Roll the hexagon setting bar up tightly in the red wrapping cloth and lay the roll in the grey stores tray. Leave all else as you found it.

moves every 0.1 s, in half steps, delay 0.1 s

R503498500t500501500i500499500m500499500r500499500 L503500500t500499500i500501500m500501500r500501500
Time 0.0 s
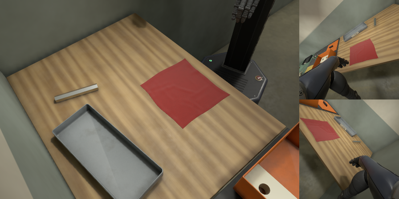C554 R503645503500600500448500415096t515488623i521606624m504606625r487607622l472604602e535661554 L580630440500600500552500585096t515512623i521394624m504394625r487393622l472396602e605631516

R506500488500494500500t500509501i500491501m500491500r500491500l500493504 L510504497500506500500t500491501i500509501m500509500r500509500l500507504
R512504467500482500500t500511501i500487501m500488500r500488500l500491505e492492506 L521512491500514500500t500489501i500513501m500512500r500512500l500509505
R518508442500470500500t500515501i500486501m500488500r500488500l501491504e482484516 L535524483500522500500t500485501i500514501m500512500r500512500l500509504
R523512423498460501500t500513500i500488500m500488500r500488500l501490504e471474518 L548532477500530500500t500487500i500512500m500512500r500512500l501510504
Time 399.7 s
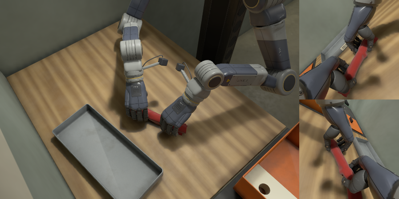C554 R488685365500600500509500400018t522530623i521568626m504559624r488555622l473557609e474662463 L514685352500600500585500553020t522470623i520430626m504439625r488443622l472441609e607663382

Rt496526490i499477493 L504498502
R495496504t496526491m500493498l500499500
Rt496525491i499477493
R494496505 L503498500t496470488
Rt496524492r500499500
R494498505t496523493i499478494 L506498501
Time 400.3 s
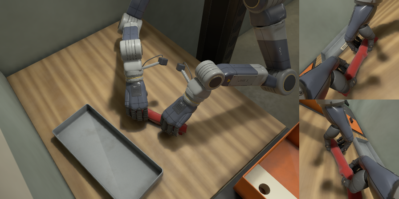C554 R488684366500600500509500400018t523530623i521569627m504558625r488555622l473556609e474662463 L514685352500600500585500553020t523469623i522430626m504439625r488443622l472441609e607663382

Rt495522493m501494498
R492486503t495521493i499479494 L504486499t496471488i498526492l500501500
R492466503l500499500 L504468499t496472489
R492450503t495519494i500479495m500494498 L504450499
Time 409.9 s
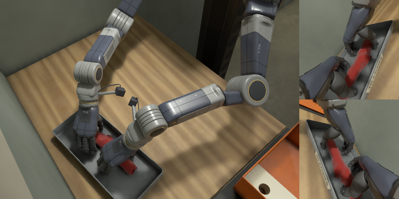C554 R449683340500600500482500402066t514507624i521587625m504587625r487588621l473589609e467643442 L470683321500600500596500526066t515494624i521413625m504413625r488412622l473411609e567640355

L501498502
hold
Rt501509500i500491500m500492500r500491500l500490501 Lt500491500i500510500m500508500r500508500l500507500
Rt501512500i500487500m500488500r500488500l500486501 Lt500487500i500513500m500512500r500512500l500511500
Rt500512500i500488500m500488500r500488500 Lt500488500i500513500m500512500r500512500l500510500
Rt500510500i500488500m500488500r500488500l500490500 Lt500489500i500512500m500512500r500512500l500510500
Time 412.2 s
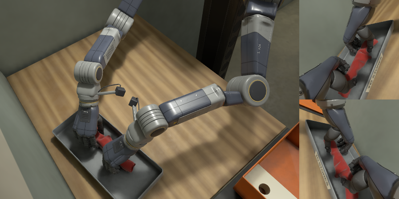C554 R449683340500600500481500402024t524528624i521572626m503561625r487557621l472559609e467643442 L470683321500600500596500527023t524471623i521429626m504437625r488442622l472440610e568640355

R493500511t493515496i500481496m501494498r500499500l500499500 L509498495t493485496m501506498
R491502512t492513497i499482496m500495498 L511498494t493489498i500515497m500505499
Rt492512498i499483497 L512498493t492492498i500514497m500504499
R490500513t492511498 L512498493r500501500
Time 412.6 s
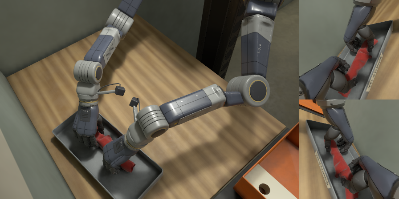C554 R449683341500600499481499402025t524527624i522572627m504562626r487556621l472558609e467643443 L470683321500600500596500526024t524472624i521428627m504438626r488443622l472441610e568640355

Rt493510498i500484497 L509500493t493492498l500501500
R487502513t493509498m501495499l500499500 L509500493
R487502513t492507499i499485497 L511500494t493490498
R489502511t492506499i499486497m501496499 L511500494t493489497
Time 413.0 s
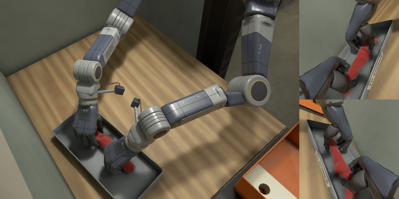C554 R449683341500600499482499402025t523527624i522572628m503562626r487555621l472557609e467644443 L471683320500600500597500526025t523474624i522428627m504438626r488444622l472442610e569640354

R490502510t492505499r500499500 L511500494
R490500510 L512500493
R493500511t493505499i500488498 Li499515497
Rm500497499 Lt494488497m500504498
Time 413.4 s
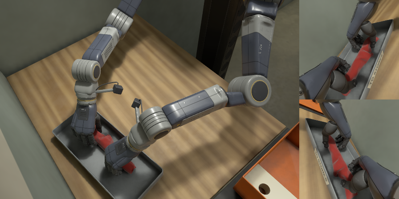C554 R447683342500600500482500402027t521524625i521571627m504561626r487555621l472557609e466644444 L472683320500600500596500526025t522473624i522428627m504438626r488444622l472442610e569640354

Lt494487497i499516497
Rt494506499
Ri499489498
Lt494489498i499515497
L508502497t494490498m501503499
Rt495506499 Lt493491498i499514497
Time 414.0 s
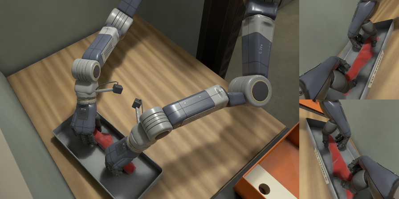C554 R447683343500600500481500402028t521523625i521571627m504561626r487554621l472557609e466644444 L472683319499600500596501526025t522473625i522428627m503439625r488444622l472442610e569640354

Lt493492498
Lt493493498i499512497m500503499
Lt493494499
Lt494493499i500512498
R495500507t495512498i499486497m500496499 Lt495484496i500516496m500505498
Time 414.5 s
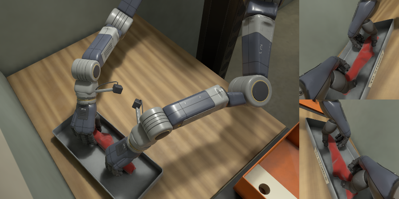C554 R447683343500600500481500402028t520523625i521571627m504561626r487554621l472557609e466644444 L472683319499600500596500526025t522474625i521429627m504438626r488444622l472442610e569640354

Rt496519495i499482496m500494498 L506502498499502498500t497473491i500521494m500507497
R495500507500496500500t497526492i499479494m500493497l500499500 L508502497499504498500t497468488i499525493m501509497
L508502497500504500500i499524493
R493500508500494500500t496524493 L508502497500506500500t496471489
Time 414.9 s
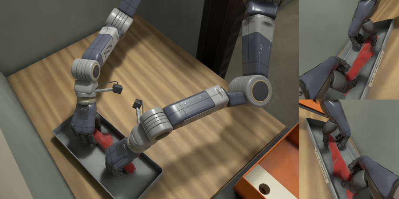C554 R447683343500600500483500402026t521524625i521571627m504560626r487554621l472557609e466644444 L472683319500600500597500525023t522473625i521429627m504439626r488444622l472442610e569640354

R493498508501492502500r500499500 L508500497500508497500t496474491i499523493m500509496r500501500l500501500
R493498508501492502500t495522494 L509500495500508497500t495475492i500523494
R492496509500492500500 L509498495499508498500t494476492i500522494
R491494512500494500500 L512496496499508498500t494477493m500508497
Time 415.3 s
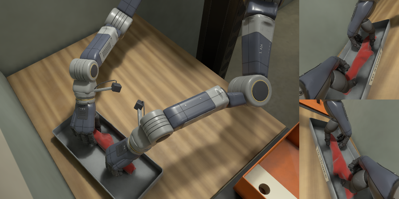C554 R447683343500600500487500401025t523526625i521572627m504560626r487554621l472556609e466644444 L472683319500600501598500521023t524471624i520429627m504439626r488445622l472443610e569640354

R491492512500494500500e488490501 L512496496499508498500t493479493
R491492512501492502500 L513494494499506498500t492480494i499522494
R490492510501492502500t493520494i500478494 L513494494499506498500t492481494i499522495m501507497r500501500
R491494512500492500500 L513494494497508500500t491482495
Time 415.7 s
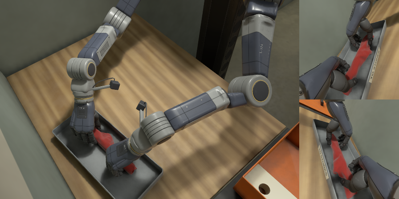C554 R447682344500600500492500400024t525527625i521573628m504560626r487554621l472556609e465643445 L473682319500600501599500516022t526471624i521427627m503439626r488445622l472443610e569639354

R490494513498492501500 L515496493497508500500t491483495i500521495
R490494513500492503500t491519494i499476494 L513496494500508500500
R490496513501494502500t491519494 L513498494t490484495l500501500
Rt491519494 L512498493499504498500
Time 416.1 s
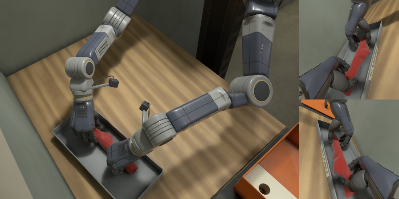C554 R447682344500600499497499400024t527529624i521574628m504560626r487554621l472556609e464643445 L474682319499600501599501511022t527470624i520426628m504439626r488446622l472443610e569639354

R490496510500498500500m501493497 Lt490485496
Ri501475494
Lt490484495
hold
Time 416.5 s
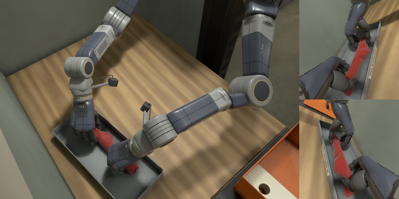C554 R447682345501600500498500400022t528530624i520574627m504560626r487553621l472556609e464643445 L474682319499600501600501509023t527470624i520426628m504439626r488446622l472444609e569639354

Rt489519495
hold
hold
R492498506501502502500t489518494 L508500494499496498500
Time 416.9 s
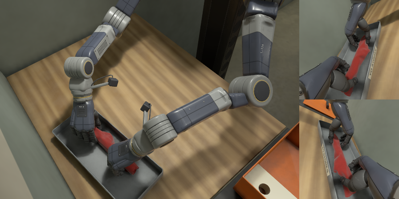C554 R447682345501600500498500400022t529530624i521574628m504560626r487553621l472556609e464643446 L474682319499600501600501509022t527470624i520426628m504439626r488446622l472444609e569639354

R492500503501506502500t489517495i500476494 L505502496499492498500
R492502503500510500500t488516495 L503504498499490498500
R495502504500512500500i500477495 L503506498499488498500t491482495i500522495
R496502501500510500500 L503506498499490498500t491481494i500523494
